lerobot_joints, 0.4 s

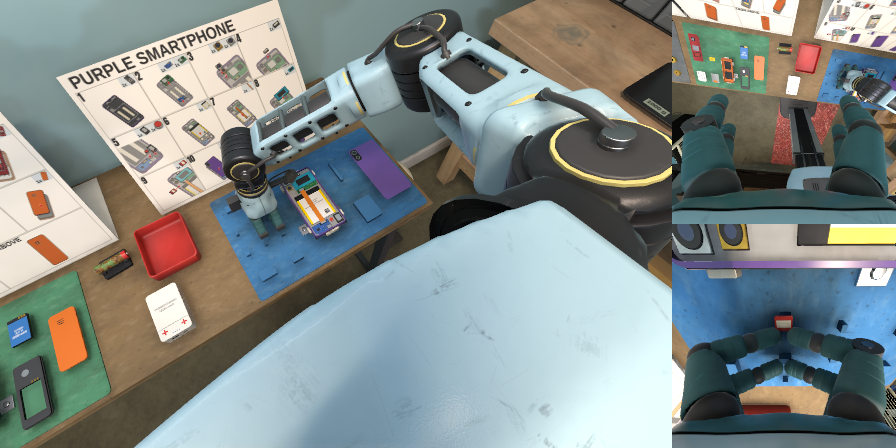R joints 71 34 -106 91 -106 61 71, 448 -124 826, 1 7 -100, -99 14 0, 5, tips 19 -10 110, 19 11 110, -19 8 109, -19 -9 109. L joints 121 28 -88 67 -70 115 -47, 508 172 1317, 0 0 -100, 0 -100 0, 112, tips 19 66 131, 19 -66 131, -19 -66 131, -19 66 131. Torso joints 780. Base. Head -40 64. Camera 102 -43 1460, 33 -28 -90, -65 -76 0
{"right_j1.pos": 71.5, "right_j2.pos": 34.1, "right_j3.pos": -106.0, "right_j4.pos": 91.5, "right_j5.pos": -106.5, "right_j6.pos": 61.2, "right_j7.pos": 70.8, "right_grip.pos": 4, "right_thumb_x.pos": 18.6, "right_thumb_y.pos": -10.5, "right_thumb_z.pos": 109.7, "right_index_x.pos": 18.6, "right_index_y.pos": 10.6, "right_index_z.pos": 109.8, "right_middle_x.pos": -18.6, "right_middle_y.pos": 8.0, "right_middle_z.pos": 109.1, "right_ring_x.pos": -18.6, "right_ring_y.pos": -8.6, "right_ring_z.pos": 108.7, "left_j1.pos": 120.7, "left_j2.pos": 28.3, "left_j3.pos": -87.9, "left_j4.pos": 66.7, "left_j5.pos": -70.4, "left_j6.pos": 115.3, "left_j7.pos": -46.7, "left_grip.pos": 100, "left_thumb_x.pos": 18.6, "left_thumb_y.pos": 66.1, "left_thumb_z.pos": 131.0, "left_index_x.pos": 18.6, "left_index_y.pos": -66.1, "left_index_z.pos": 131.0, "left_middle_x.pos": -18.6, "left_middle_y.pos": -66.1, "left_middle_z.pos": 131.0, "left_ring_x.pos": -18.6, "left_ring_y.pos": 66.1, "left_ring_z.pos": 131.0, "t1.pos": 779.6, "forward.pos": 0.0, "left.pos": 0.0, "turn_left.pos": 0.0, "pan.pos": -40.4, "tilt.pos": 63.9}

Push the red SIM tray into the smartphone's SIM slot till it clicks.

{"right_j1.pos": 72.1, "right_j2.pos": 34.9, "right_j3.pos": -105.8, "right_j4.pos": 92.6, "right_j5.pos": -106.3, "right_j6.pos": 61.7, "right_j7.pos": 70.9, "right_grip.pos": 0, "right_thumb_x.pos": 18.6, "right_thumb_y.pos": -7.8, "right_thumb_z.pos": 107.9, "right_index_x.pos": 18.6, "right_index_y.pos": 4.6, "right_index_z.pos": 106.1, "right_middle_x.pos": -18.6, "right_middle_y.pos": 3.6, "right_middle_z.pos": 106.1, "right_ring_x.pos": -18.6, "right_ring_y.pos": -3.9, "right_ring_z.pos": 106.2, "left_j1.pos": 120.7, "left_j2.pos": 28.3, "left_j3.pos": -87.9, "left_j4.pos": 66.7, "left_j5.pos": -70.4, "left_j6.pos": 115.3, "left_j7.pos": -46.7, "left_grip.pos": 100, "left_thumb_x.pos": 18.6, "left_thumb_y.pos": 66.1, "left_thumb_z.pos": 131.0, "left_index_x.pos": 18.6, "left_index_y.pos": -66.1, "left_index_z.pos": 131.0, "left_middle_x.pos": -18.6, "left_middle_y.pos": -66.1, "left_middle_z.pos": 131.0, "left_ring_x.pos": -18.6, "left_ring_y.pos": 66.1, "left_ring_z.pos": 131.0, "t1.pos": 779.5, "forward.pos": 0.0, "left.pos": 0.1, "turn_left.pos": 0.0, "pan.pos": -40.4, "tilt.pos": 63.9}
